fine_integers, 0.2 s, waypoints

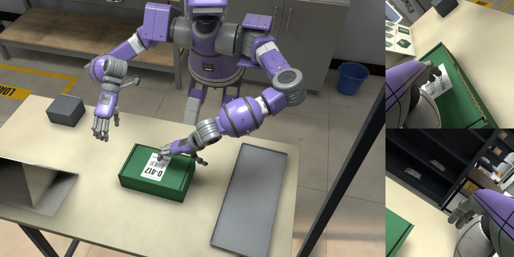R 512 -239 997, 20 1 -98, 98 -2 20, 76, tips 15 1 124, 21 92 125, 4 92 125, -13 92 122. L 503 26 894, 4 5 -100, 3 100 5, 96, tips 15 36 107, 21 -129 107, 4 -129 110, -12 -131 105. Base. Camera 1225 287 1916, -64 -20 -74, -28 96 -2
51250,-23921,99685,21371,20958,2273,7604,1458,106,12432,2094,9222,12535,372,9198,12538,-1261,9238,12179,50281,2605,89411,461,30971,775,9600,1489,3578,10661,2122,-12923,10741,376,-12880,10955,-1235,-13098,10455,0,0,0

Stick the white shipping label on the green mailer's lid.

51249,-23821,99670,21312,20901,2316,7550,1463,92,12430,2088,9195,12524,377,9217,12540,-1256,9257,12178,50315,2626,89444,456,30982,833,9555,1487,3573,10662,2148,-13012,10729,332,-12948,10936,-1277,-13039,10504,-23,-12,4
